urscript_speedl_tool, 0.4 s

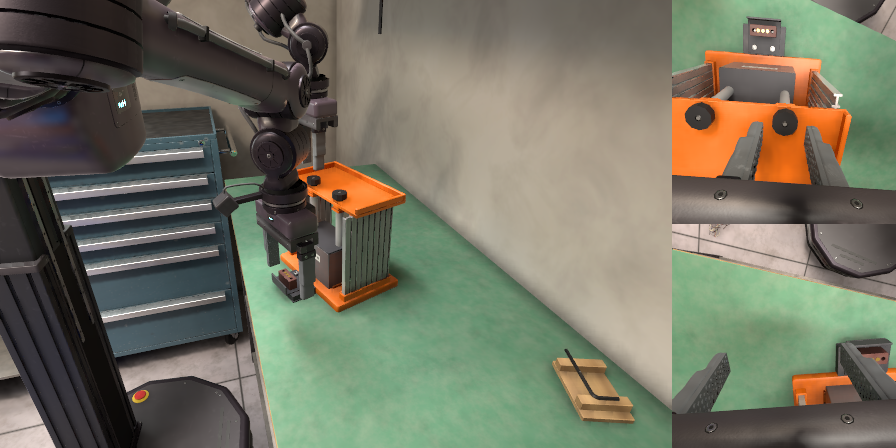R -75 375 548, 0 100 0, -57 0 82, 100. L -46 259 767, 0 100 0, -56 0 83, 37. Base. Camera 1329, 0 46 89, 100 0 0

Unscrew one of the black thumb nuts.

speedl(in_tool([0.000, 0.000, 0.000, 0.00, 0.00, 0.00]), a=5) # right
rq_move(24) # right
speedl(in_tool([-0.006, 0.003, 0.080, 0.00, 0.00, 0.00]), a=5) # left
rq_move(169) # left
set_base([0.000, 0.000, 0.000])
